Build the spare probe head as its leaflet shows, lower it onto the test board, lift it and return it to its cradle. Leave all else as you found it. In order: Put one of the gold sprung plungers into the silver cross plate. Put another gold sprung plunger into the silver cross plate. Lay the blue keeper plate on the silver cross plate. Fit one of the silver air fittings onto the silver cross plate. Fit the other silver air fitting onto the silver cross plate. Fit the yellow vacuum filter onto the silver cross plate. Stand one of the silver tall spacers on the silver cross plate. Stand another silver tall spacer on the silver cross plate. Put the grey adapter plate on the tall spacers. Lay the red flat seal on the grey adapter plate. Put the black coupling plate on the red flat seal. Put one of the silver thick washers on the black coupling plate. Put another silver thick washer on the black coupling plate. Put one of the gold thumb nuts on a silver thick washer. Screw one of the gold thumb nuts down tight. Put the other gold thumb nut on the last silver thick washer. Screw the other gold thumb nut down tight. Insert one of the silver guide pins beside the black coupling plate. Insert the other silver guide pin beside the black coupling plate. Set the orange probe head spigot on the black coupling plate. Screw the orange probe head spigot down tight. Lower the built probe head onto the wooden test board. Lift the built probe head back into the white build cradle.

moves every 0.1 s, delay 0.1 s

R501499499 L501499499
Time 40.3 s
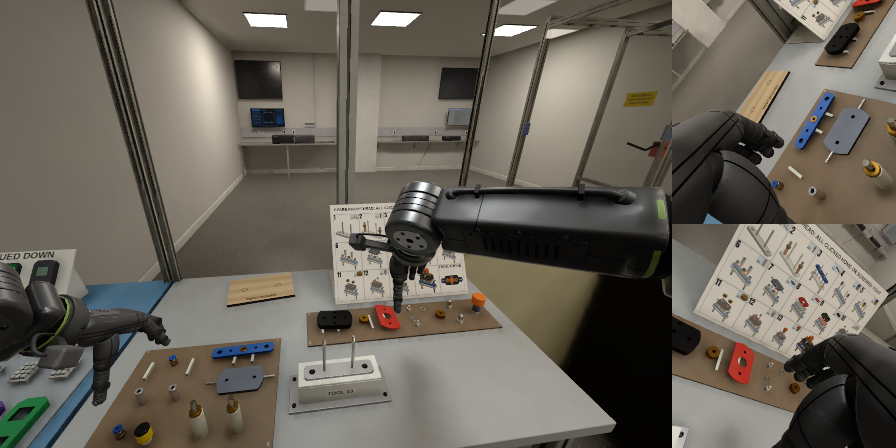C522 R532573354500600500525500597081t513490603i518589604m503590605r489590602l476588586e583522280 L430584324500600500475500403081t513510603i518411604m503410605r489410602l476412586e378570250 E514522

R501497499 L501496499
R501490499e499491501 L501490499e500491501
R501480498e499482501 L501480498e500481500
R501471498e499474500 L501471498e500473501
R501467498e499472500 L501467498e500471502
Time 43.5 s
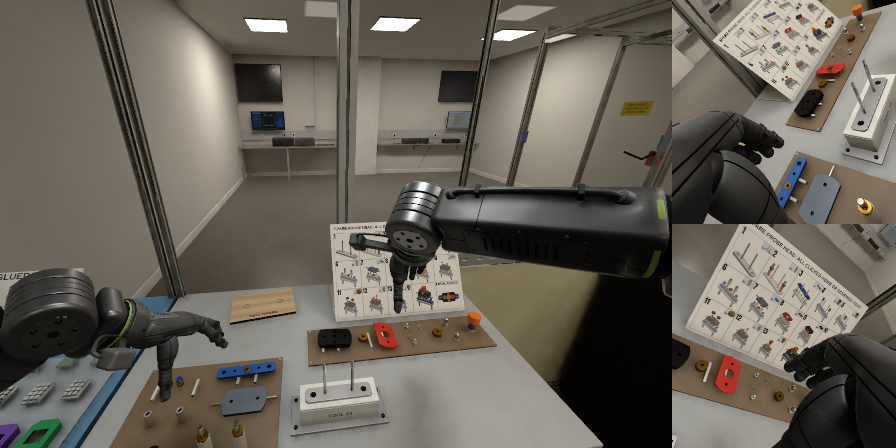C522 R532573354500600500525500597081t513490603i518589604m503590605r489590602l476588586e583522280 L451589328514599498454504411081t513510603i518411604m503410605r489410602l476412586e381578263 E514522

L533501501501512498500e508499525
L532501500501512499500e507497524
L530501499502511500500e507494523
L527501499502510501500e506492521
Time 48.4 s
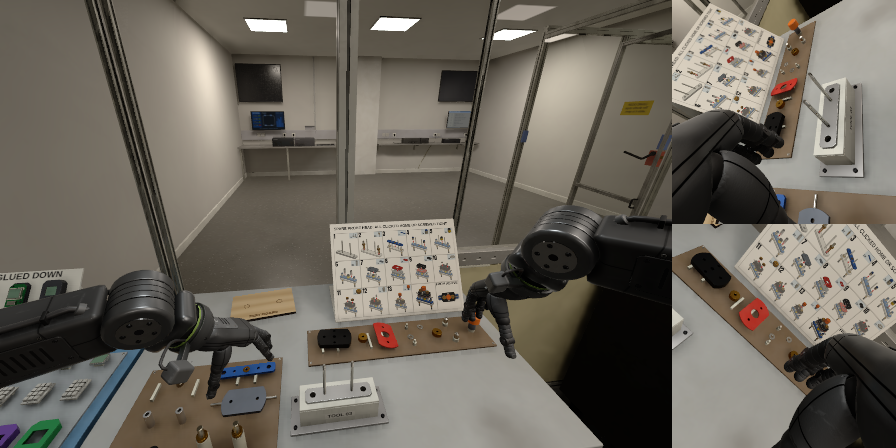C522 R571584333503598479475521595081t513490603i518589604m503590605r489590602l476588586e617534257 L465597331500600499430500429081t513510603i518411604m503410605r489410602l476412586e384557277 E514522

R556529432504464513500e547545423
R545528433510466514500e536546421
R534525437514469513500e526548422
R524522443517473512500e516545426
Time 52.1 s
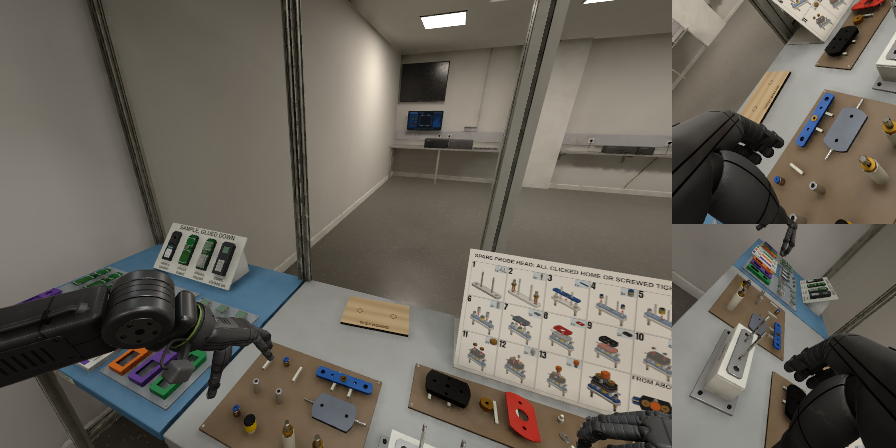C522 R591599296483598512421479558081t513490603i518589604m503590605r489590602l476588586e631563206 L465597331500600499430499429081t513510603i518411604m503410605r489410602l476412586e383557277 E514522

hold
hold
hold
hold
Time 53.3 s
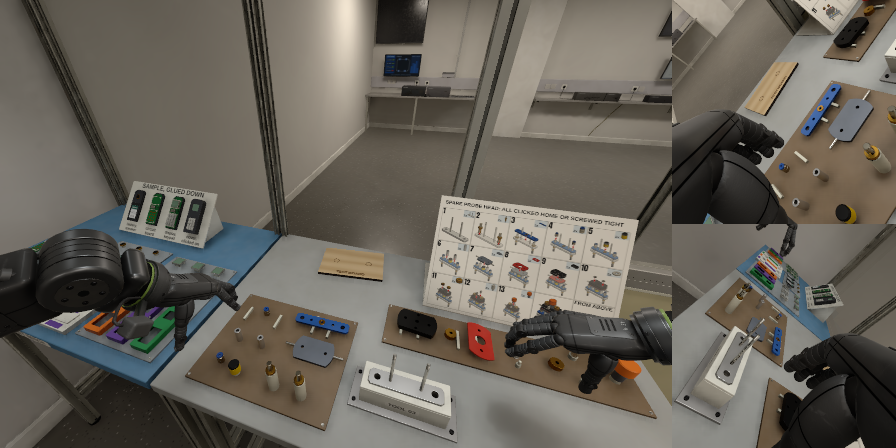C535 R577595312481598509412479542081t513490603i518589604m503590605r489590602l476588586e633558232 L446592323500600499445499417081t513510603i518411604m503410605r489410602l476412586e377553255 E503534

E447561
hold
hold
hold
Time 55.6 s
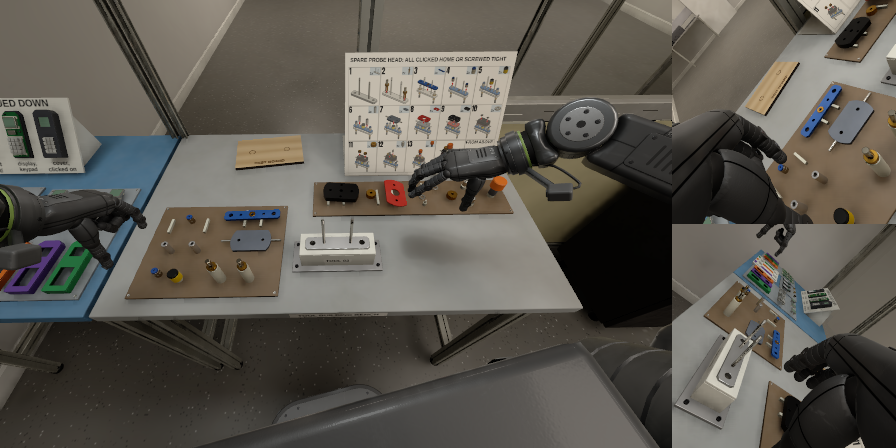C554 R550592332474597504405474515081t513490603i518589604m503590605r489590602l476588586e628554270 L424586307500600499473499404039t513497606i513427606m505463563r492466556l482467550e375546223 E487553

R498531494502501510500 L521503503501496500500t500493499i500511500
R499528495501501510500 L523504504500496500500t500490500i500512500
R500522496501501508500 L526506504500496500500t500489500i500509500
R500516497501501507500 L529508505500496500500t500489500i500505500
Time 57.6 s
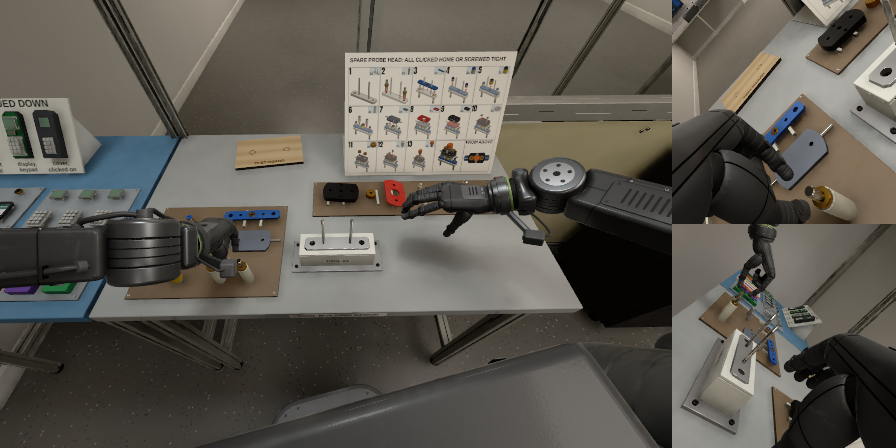C554 R548606330458591507411458516081t513490603i518589604m503590605r489590602l476588586e628556267 L456609314500600500493500400010t512477605i513445605m505463562r492466555l482467550e386543265 E487553

L499501499
hold
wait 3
R498499498 L498500498
hold
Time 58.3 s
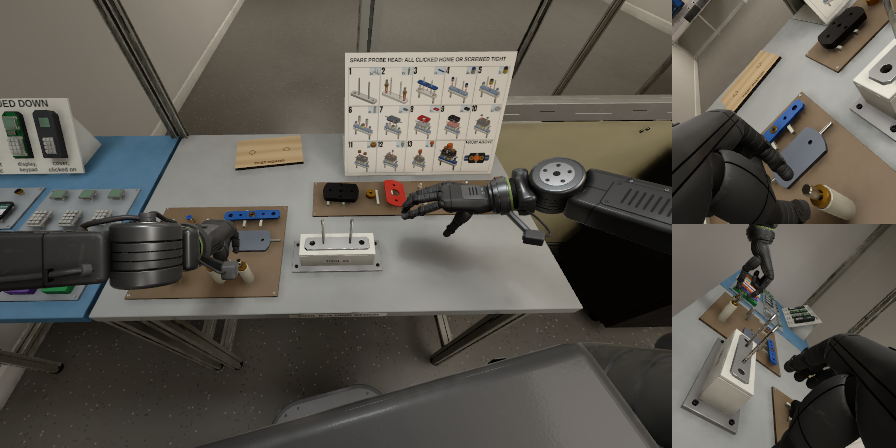C554 R548606330458591507411458516081t513490603i518589604m503590605r489590602l476588586e628556267 L456610314500600500493500400010t512477605i513445605m505463562r492466555l482467550e386543265 E487553

hold
R499499499
hold
hold
L502502500
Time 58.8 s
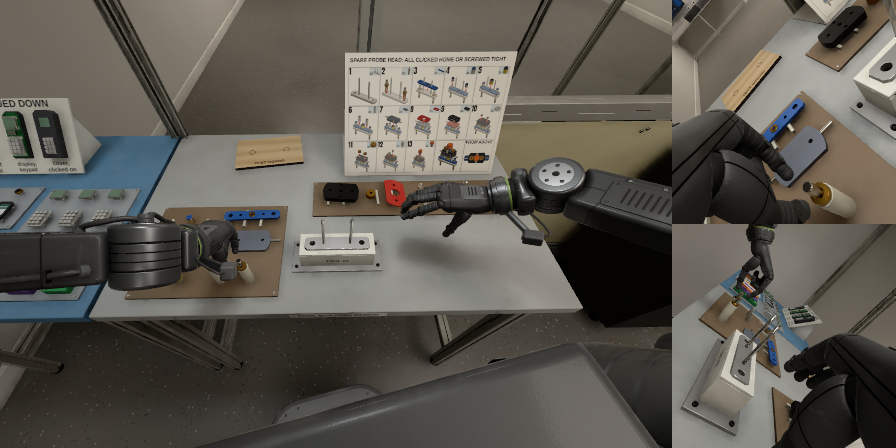C554 R548606330458591507411458516081t513490603i518589604m503590605r489590602l476588586e628556268 L455610314500600500493500400010t512477605i513445605m505463562r492466555l482467550e386543265 E487553

L505506501500500499500
L505511501
L503515500
L501515499e502505505
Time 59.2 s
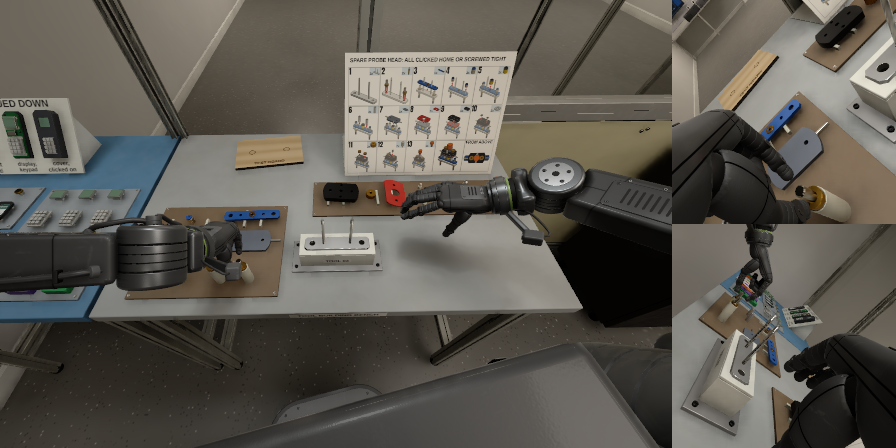C554 R548606330458591507411458516081t513490603i518589604m503590605r489590602l476588586e628556268 L457613314500600500493500400010t512477605i513445605m505463562r492466555l482467550e386545267 E487553

L500512499500500500500e502505504
L499507499e503503503
hold
hold
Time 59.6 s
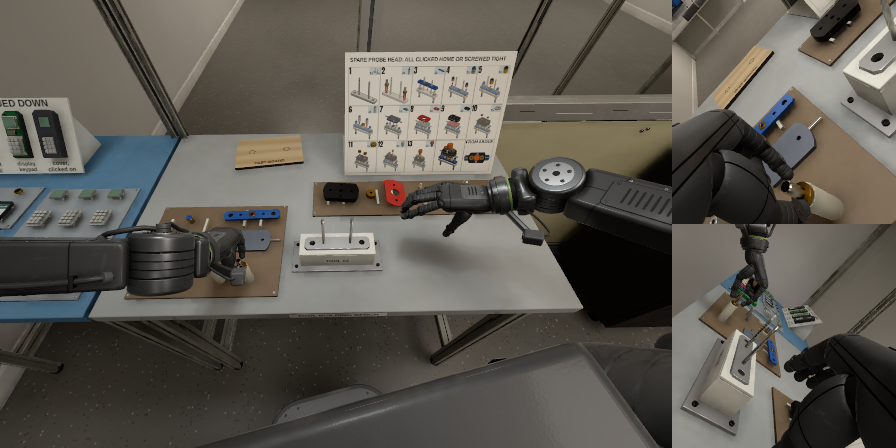C554 R548606330458591507411458516081t513490603i518589604m503590605r489590602l476588586e628556267 L457616314500600500493500400010t512477605i513445605m505463562r492466555l482467550e387546268 E487553

hold
Lt500496500i500503500
Lt500494500i500505500
Lt500494500
Lt500494500i500505500
Lt500495500i501505500
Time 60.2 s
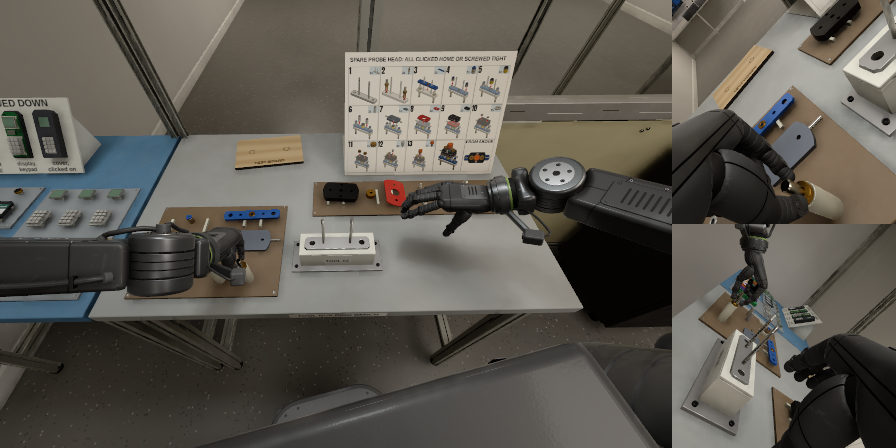C554 R548606330458591507411458516081t513490603i518589604m503590605r489590602l476588586e628556267 L457616314500600500493500400003t512472605i513449605m505463562r492466555l482467550e387546268 E487553

Lt500498500i501506500
Lt501495498i501504498
Lt501490496i501509496m500500498r500500498l501500498
Lt502484494i502514494m500500497
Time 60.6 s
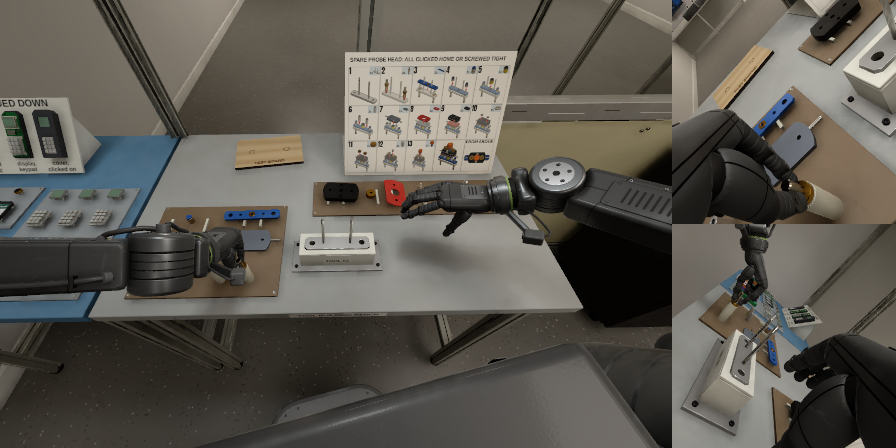C554 R548606330458591507411458516081t513490603i518589604m503590605r489590602l476588586e628556268 L457616314500600500493500400001t512471605i513452606m505463562r492466555l482467550e387546268 E487553

Lt502484494r500500497
Li503514494m500500497l501500498
Lm500500497r500500498
Lr500500498l500500498
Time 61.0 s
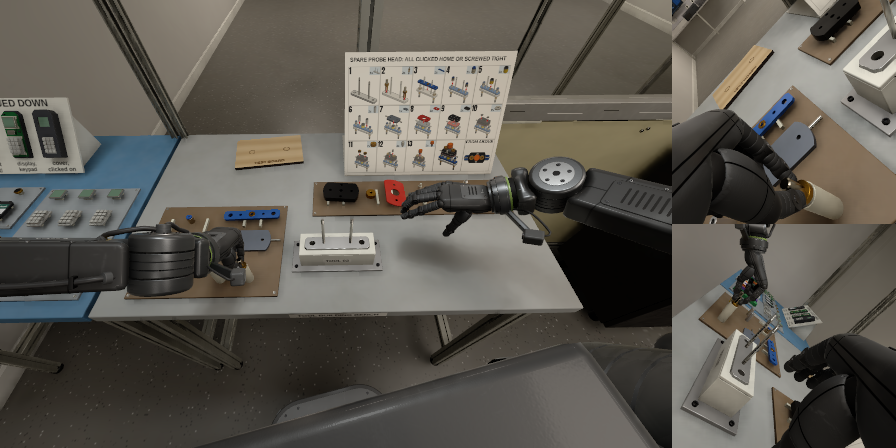C554 R548606330458591507411458516081t513490603i518589604m503590605r489590602l476588586e628556267 L457616314500600500493500400000t513469604i513452605m505463559r492466553l483467548e387546268 E487553

Lm500500497r500500498l500500498
hold
Lm500500498r500500498l500500498
Lm500500498r500500498
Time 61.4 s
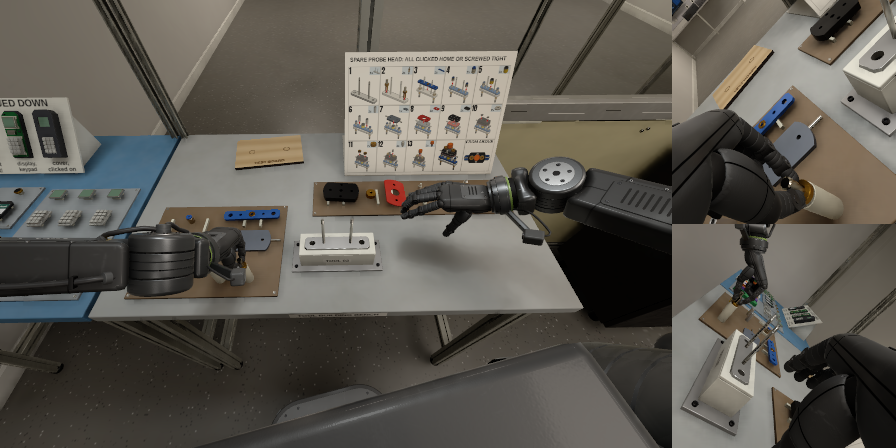C554 R548606330458591507411458516081t513490603i518589604m503590605r489590602l476588586e628556267 L457616314500600500493500400000t512469604i515452605m505463556r492466551l482467546e387546268 E487553

Ll501501500
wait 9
L500495499
L500490499
L500482499
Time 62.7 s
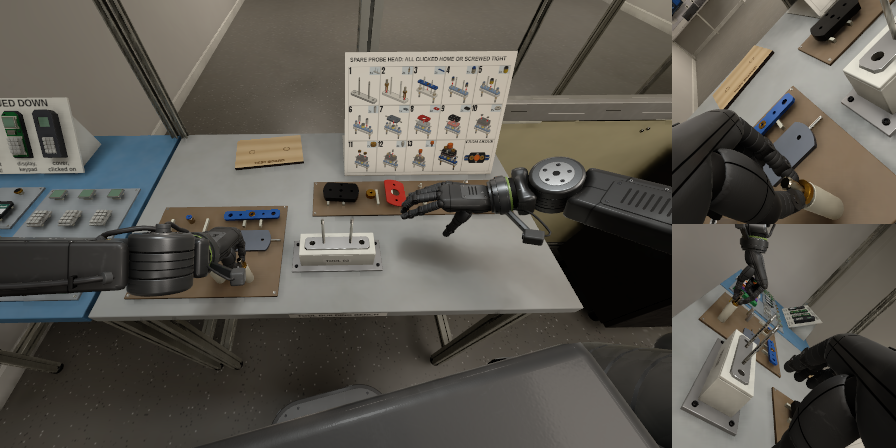C554 R548606330458591507411458516081t513490603i518589604m503590605r489590602l476588586e628556267 L457616314500600500493500400000t512469604i515452605m505463554r492467549l483468545e387546268 E487553

L500475498
L500467499
L502461500e500475494
L513461505e510472507
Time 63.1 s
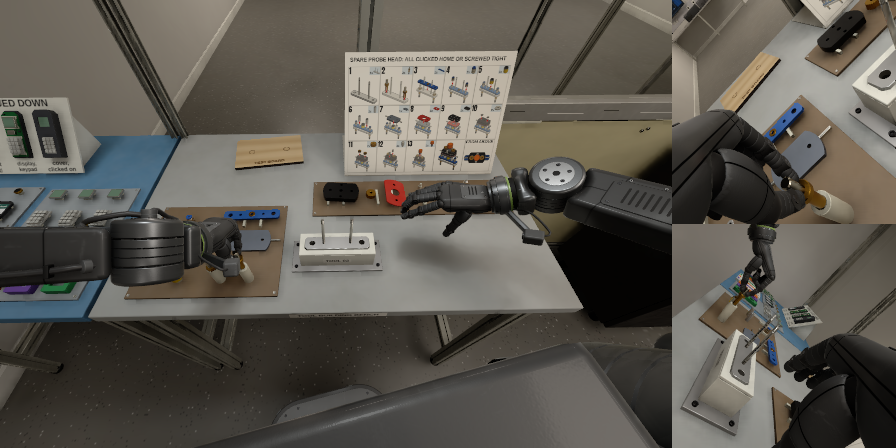C554 R548606330458591507411458516081t513490603i518589604m503590605r489590602l476588586e628556267 L457608314500600500493500400000t512469604i515452605m505463554r492467549l483468545e386543266 E487553

L527464511
R500499499 L542474517
L552483521
L555492522e550486547
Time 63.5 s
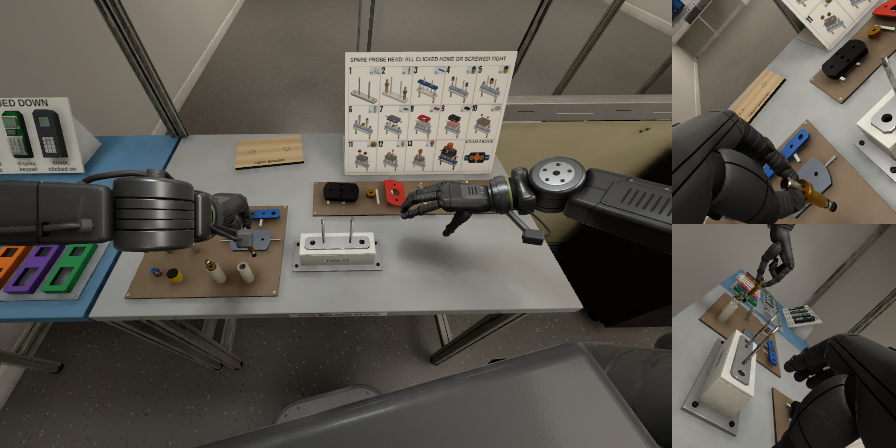C554 R548606330458591507411458516081t513490603i518589604m503590605r489590602l476588586e628556268 L466597318500600500493500400000t512469604i515452605m505463554r492467549l483468545e392534271 E487553

L554498521500500499500e554483542
L549503519e551486535
L542506517
L533511513
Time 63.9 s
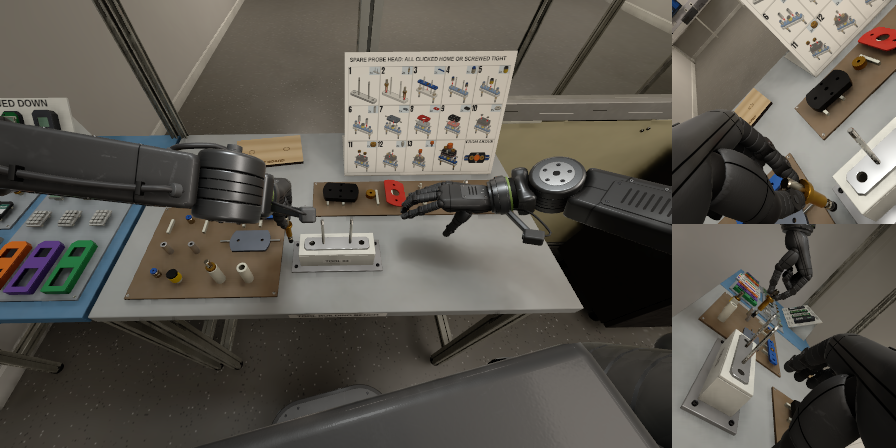C554 R548606330458591507411458516081t513490603i518589604m503590605r489590602l476588586e628556267 L483596325500600499493499400000t512469604i515452605m505463554r492467549l483468545e408529285 E487553

L523515509
L513516505
L506514501
hold
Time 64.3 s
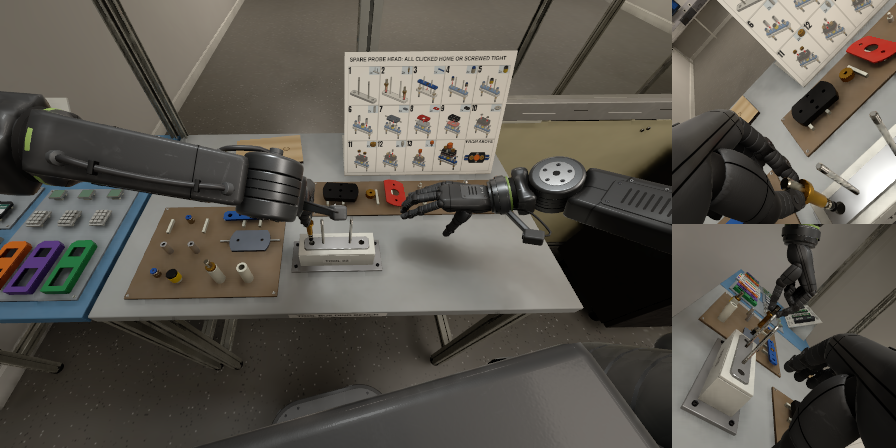C554 R548606330458591507411458516081t513490603i518589604m503590605r489590602l476588586e628556267 L490601328500600499493499400000t512469604i515452605m505463554r492467549l483468545e417531291 E487553

L500504499
hold
L499500499
hold
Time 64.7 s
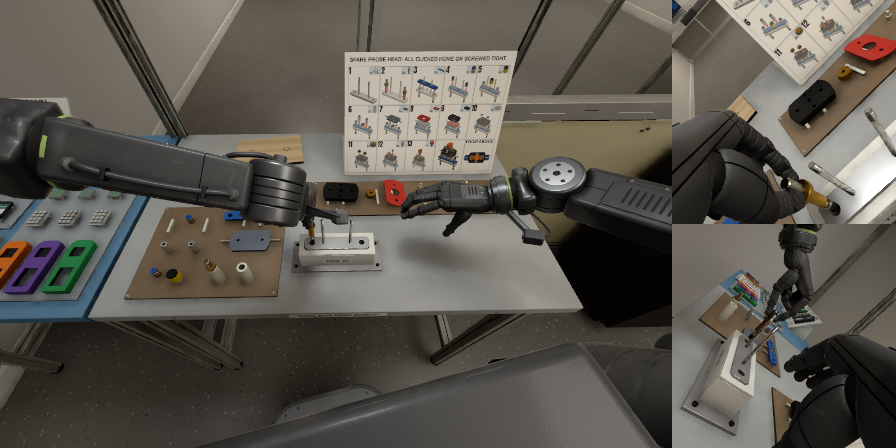C554 R548606330458591507411458516081t513490603i518589604m503590605r489590602l476588586e628556267 L491603329501600500493500400000t512469604i515452605m505463554r492467549l483468545e418533292 E487553

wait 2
L499502497502500501500
L499504496504500502500
L499506496
hold
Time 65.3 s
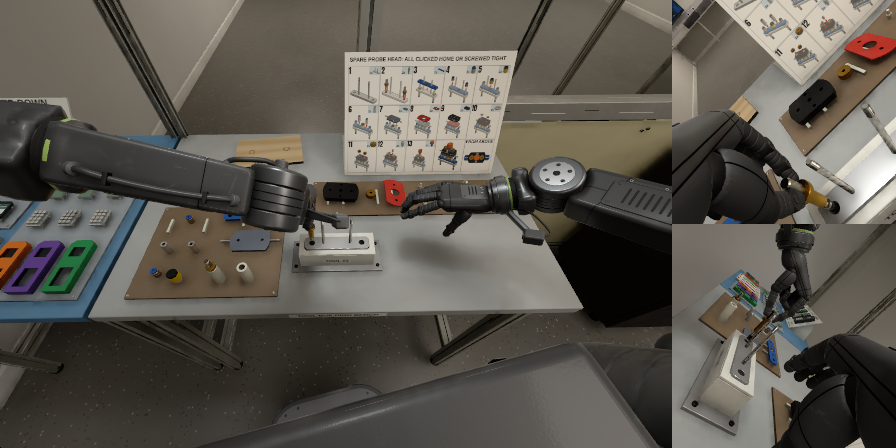C554 R548606330458591507411458516081t513490603i518589604m503590605r489590602l476588586e628556267 L491603328500600502493502400000t512469604i515452605m505463554r492467549l483468545e418533292 E487553

L499504499
L499503499
L499504499
L499503499
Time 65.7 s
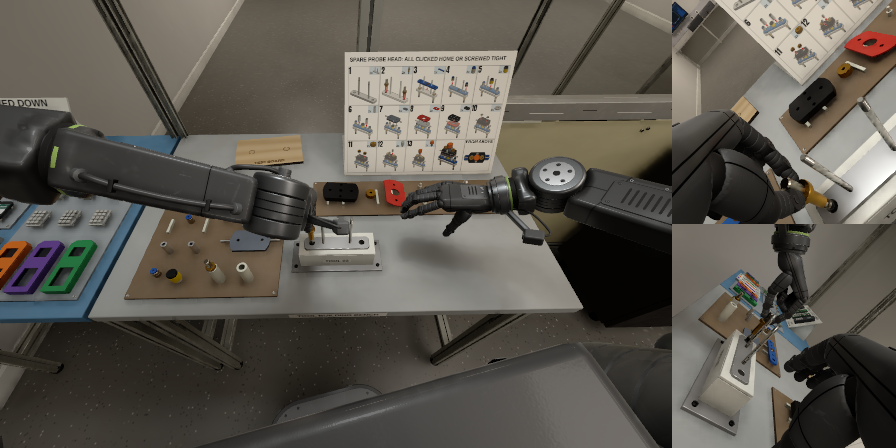C554 R548606330458591507411458516081t513490603i518589604m503590605r489590602l476588586e628556267 L491605328499600503493503400000t512469604i515452605m505463554r492467549l483468545e419534293 E487553

hold
L500501499
hold
hold
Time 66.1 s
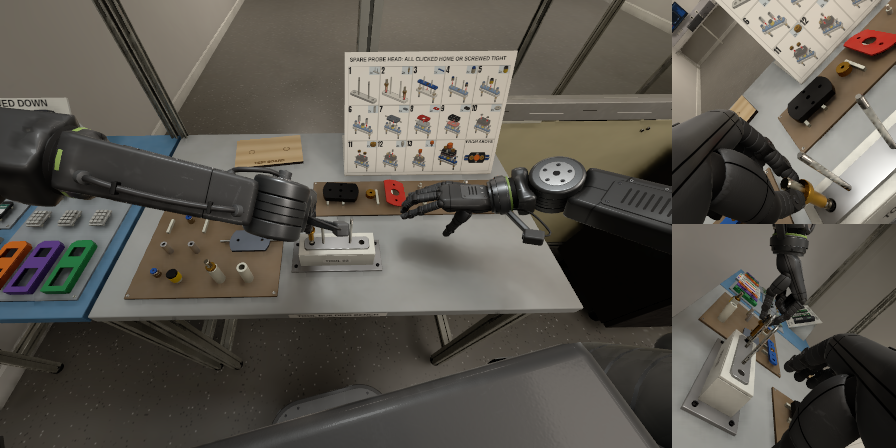C554 R548606330458591507411458516081t513490603i518589604m503590605r489590602l476588586e628556267 L491606328499600503493503400000t512469604i515452605m505463554r492467549l483468545e419535293 E487553

hold
L499502498
L499506498
L499510498e502504502
L499514499e503505503
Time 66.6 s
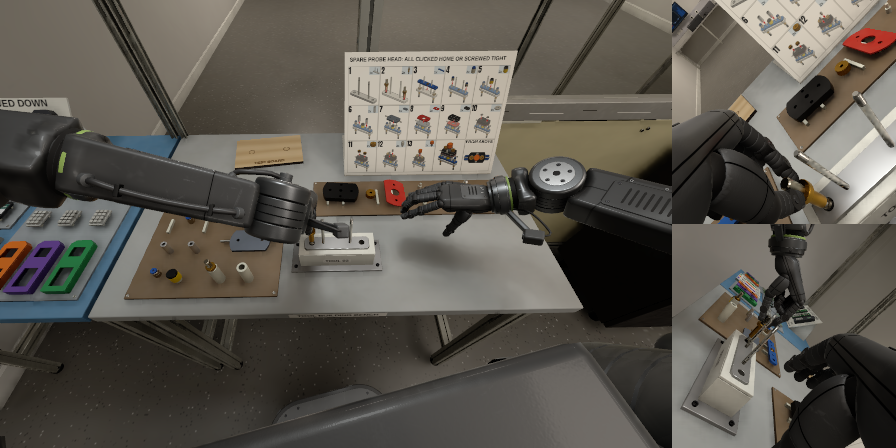C554 R548606330458591507411458516081t513490603i518589604m503590605r489590602l476588586e628556267 L491607328499600503493503400000t512469604i515452605m505463554r492467549l483468545e419535293 E487553

L499516499
L499518499
L499517498
L499515499
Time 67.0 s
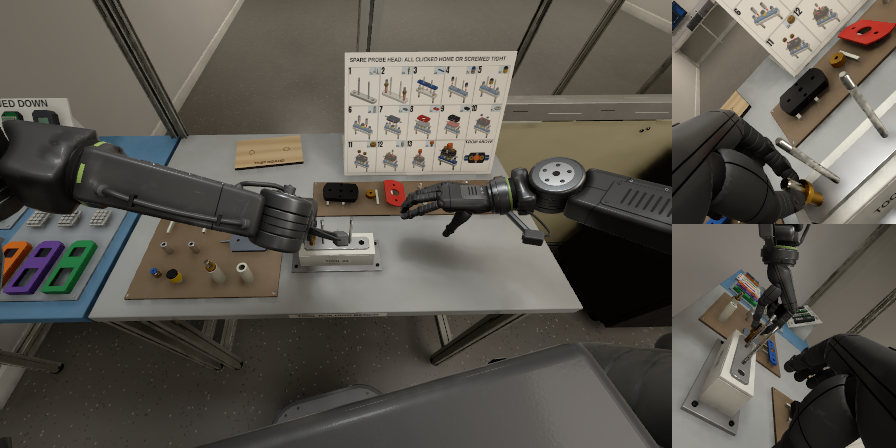C554 R548606330458591507411458516081t513490603i518589604m503590605r489590602l476588586e628556267 L491613328499600503493503400000t512469604i515452605m505463554r492467549l483468545e420538294 E487553

L499512499
L499509499
hold
hold
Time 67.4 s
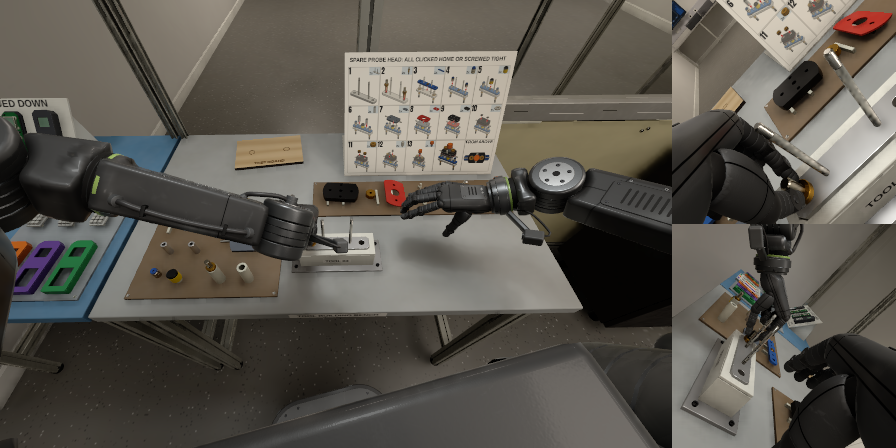C554 R548606330458591507411458516081t513490603i518589604m503590605r489590602l476588586e628556267 L491617328499600503493503400000t512469604i515452605m505463554r492467549l483468545e420541295 E487553

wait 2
Lt501492498i500507498
Lt500501500i500501500
Li500499500
Lt500502500i500499500
Lt500502500i500498500
Lt500502500i500497500
Lt500503500
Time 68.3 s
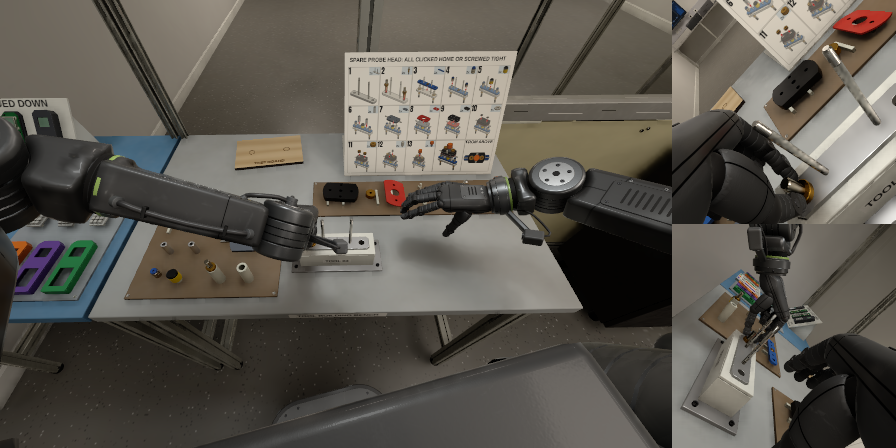C554 R548606330458591507411458516081t513490603i518589604m503590605r489590602l476588586e628556267 L490617328499600503493503400003t512472605i515449606m505463554r492467549l483468545e420542295 E487553

Li499498500m500500503r500500502l500500501
Lt501502500m500500505r500500503l500500503
Lt501502500i498499500m500501506l500500502
Lm500500505
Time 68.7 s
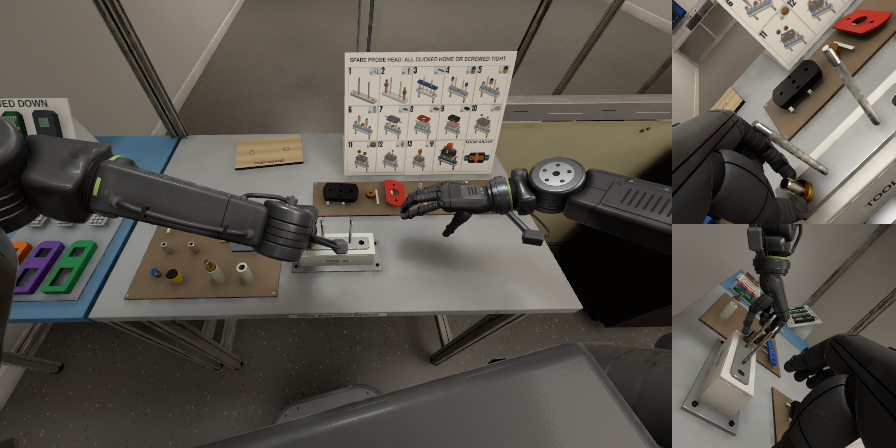C554 R548606330458591507411458516081t513490603i518589604m503590605r489590602l476588586e628556267 L490617328499600503493503400006t512474605i514447606m505463557r492467551l483468547e420542295 E487553

Lm500501503r500500502l500500501
Lm500500502
Ll500500501
Lm500499501r500500502l500500501
hold
Lt500502500i499498500
L500497499l500499501
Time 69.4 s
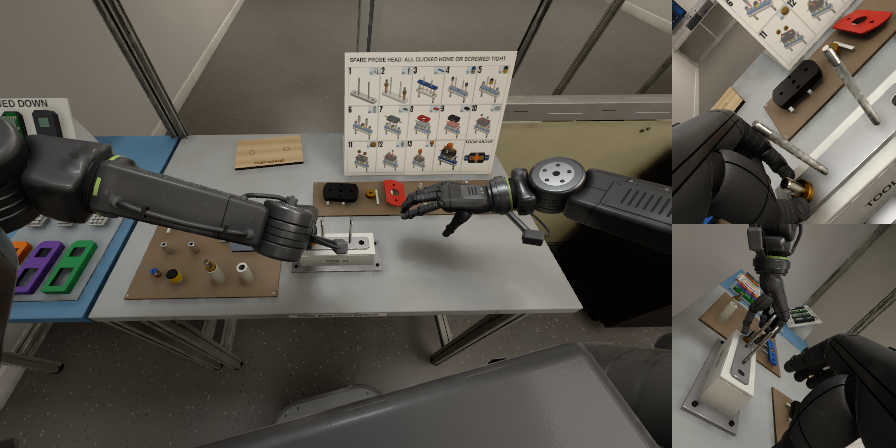C554 R548606330458591507411458516081t513490603i518589604m503590605r489590602l476588586e628556267 L490617328499600503493503400008t513475604i513446606m505463562r492467555l482468549e420542295 E487553

L500493499
L500487499
L498482498500501500500
L492476496500504500500
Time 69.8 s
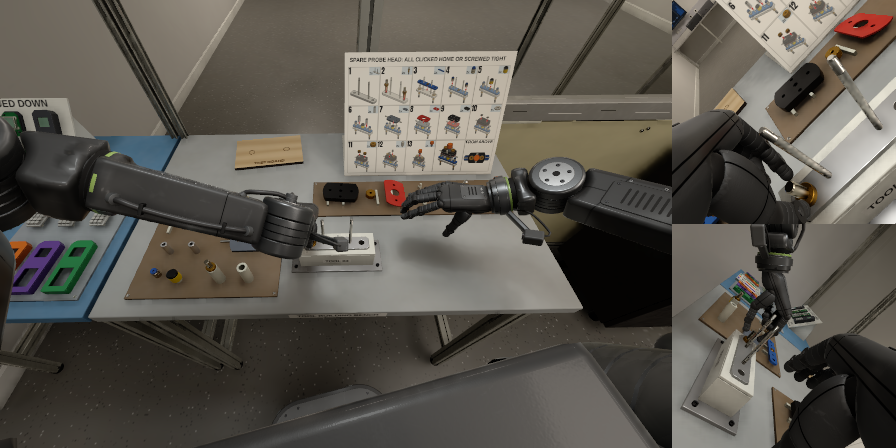C554 R548606330458591507411458516081t513490603i518589604m503590605r489590602l476588586e628556267 L491615328499600503493503400011t512477604i512445606m505463562r492467555l482467550e420541295 E487553

L484473494500508500500e477478484
L471474491500513500500e463477474
L459477487499517500500e451479463
L448482484499520500500e442485452
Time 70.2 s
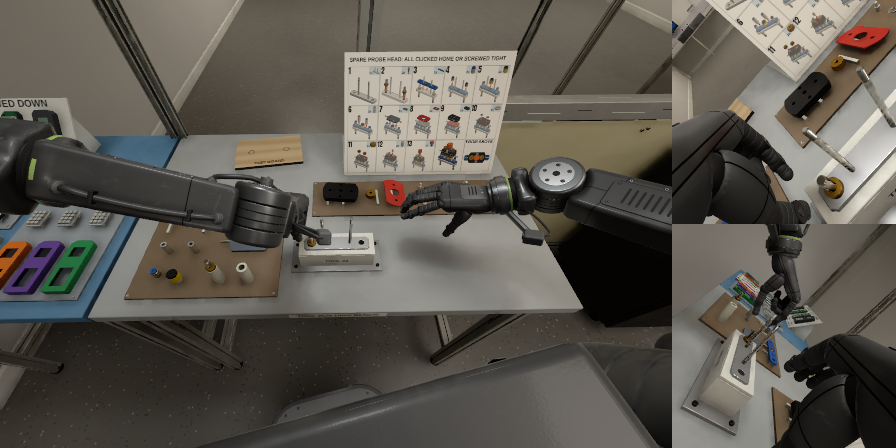C554 R548606330458591507411458516081t513490603i518589604m503590605r489590602l476588586e628556267 L485607327499600503484503401011t512477604i512445606m505463562r492467555l482467550e414535291 E487553

L441486481499522500500e439488442
L438491481499523500500
L437495480498523500500e446502432
L439499481498522500500e451516432
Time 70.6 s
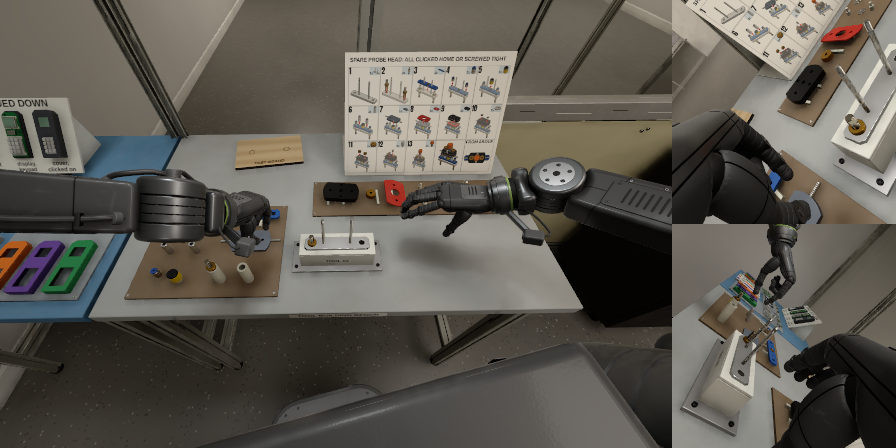C554 R548606330458591507411458516081t513490603i518589604m503590605r489590602l476588586e628556267 L467602321499600502461502408011t512477604i512445606m505463562r492467555l482467550e395530274 E487553

L442503482499522500500e458527435
L448507485499522500500e468530444
L455510487499522500500
L466514490499519500500
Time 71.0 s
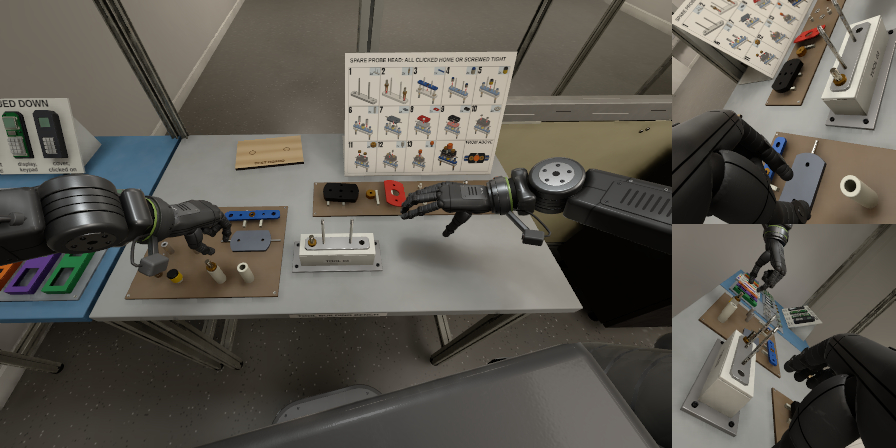C554 R548606330458591507411458516081t513490603i518589604m503590605r489590602l476588586e629556268 L449604316500600501439501421011t512477604i512445606m505463562r492467555l482467550e381537253 E487553

L476515493499515501500
L486515495500509501500e497513493
L493512497500505501500e497512496
hold
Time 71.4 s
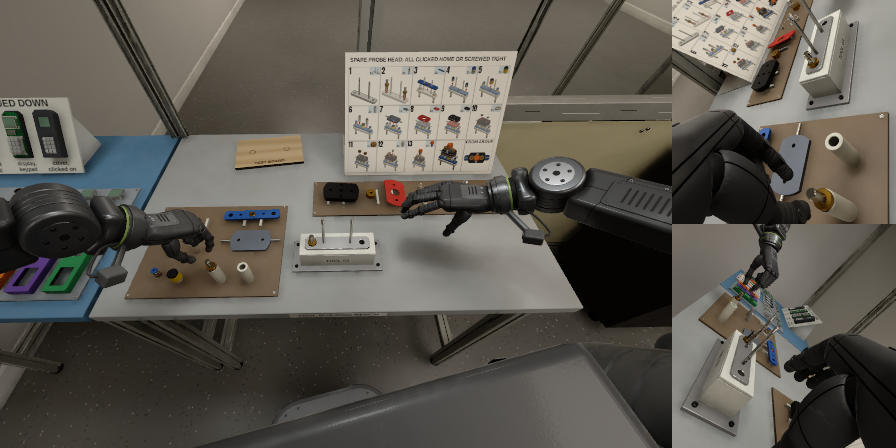C554 R548606330458591507411458516081t513490603i518589604m503590605r489590602l476588586e628556268 L441608314500600500427500431011t512477604i512445606m505463562r492467555l482467550e377542245 E487553

L499503499
hold
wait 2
L503503499
L505508498499499499500
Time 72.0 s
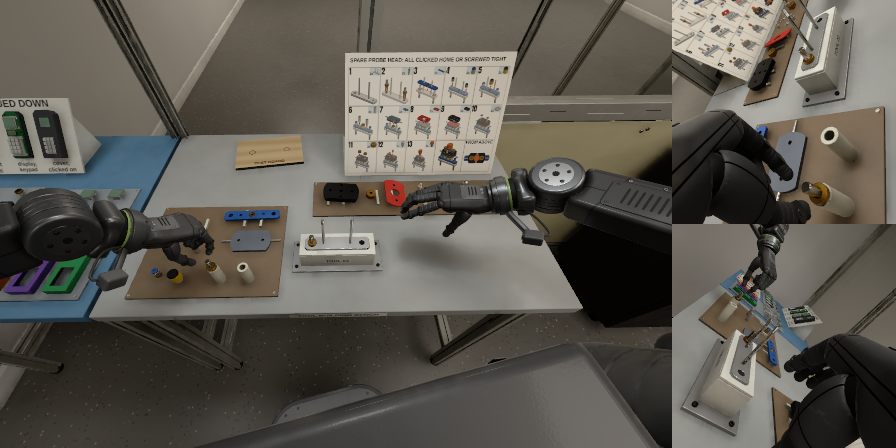C554 R548606330458591507411458516081t513490603i518589604m503590605r489590602l476588586e628556268 L441610314500600500427500432011t512477604i512445606m505463562r492467555l482467550e377545244 E487553

L505513498
L503516498
L501514499500500500500
L500512499
